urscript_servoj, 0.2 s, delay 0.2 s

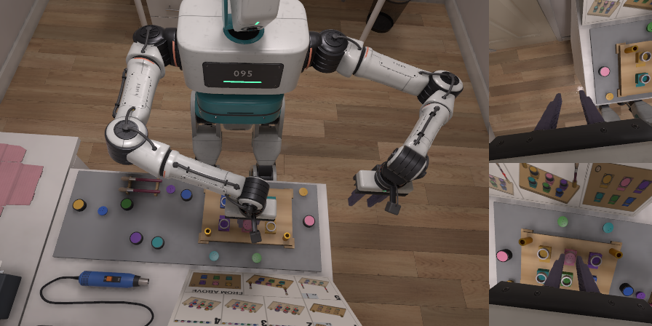R joints 96 7 -102 81 98 -80 77, 462 22 70, 0 0 -100, -7 -100 0, 29. L joints 86 70 -77 110 92 -99 36, 415 350 131, 0 0 -100, -6 -100 0, 45. Torso joints 301. Base. Camera 706 -35 989, -43 5 -90, 2 100 5
servoj([1.6823, 0.1149, -1.7723, 1.4185, 1.7122, -1.4001, 1.3509]) # right
rq_move(197) # right
servoj([1.4944, 1.2160, -1.3365, 1.9139, 1.6030, -1.7328, 0.6355]) # left
rq_move(166) # left
set_torso([0.301])
set_base([0.000, 0.000, 0.0000])

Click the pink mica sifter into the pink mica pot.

servoj([1.6769, 0.1143, -1.7752, 1.4176, 1.7076, -1.3960, 1.3512]) # right
rq_move(229) # right
rq_move(167) # left
set_base([0.000, 0.000, 0.0003])
